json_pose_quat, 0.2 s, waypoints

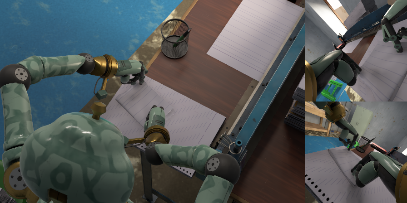R 409 103 34, 13 38 -92, 96 19 22, 0, tips 18 37 67, 14 41 105, 5 36 62. L 491 184 41, 11 -26 -96, -82 53 -24, 0, tips 18 -37 68, 15 -39 104, 5 -37 63. Camera -34 -206 1309, 35 23 -91, 54 -84 -1
{"right": {"position": [0.409, 0.103, 0.034], "rotation": [0.066, -0.607, -0.768, -0.194], "gripper": 0.000, "thumb": [0.018, 0.037, 0.067], "index": [0.014, 0.041, 0.105], "middle": [0.005, 0.036, 0.062]}, "left": {"position": [0.491, 0.184, 0.041], "rotation": [0.011, 0.465, -0.873, 0.143], "gripper": 0.000, "thumb": [0.018, -0.037, 0.068], "index": [0.015, -0.039, 0.104], "middle": [0.005, -0.037, 0.063]}}

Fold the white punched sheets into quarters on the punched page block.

{"right": {"position": [0.408, 0.102, 0.027], "rotation": [0.068, -0.608, -0.769, -0.188], "index": [0.013, 0.040, 0.104]}, "left": {"position": [0.492, 0.187, 0.028], "rotation": [0.011, 0.469, -0.871, 0.142], "thumb": [0.018, -0.037, 0.067], "index": [0.015, -0.041, 0.105]}}
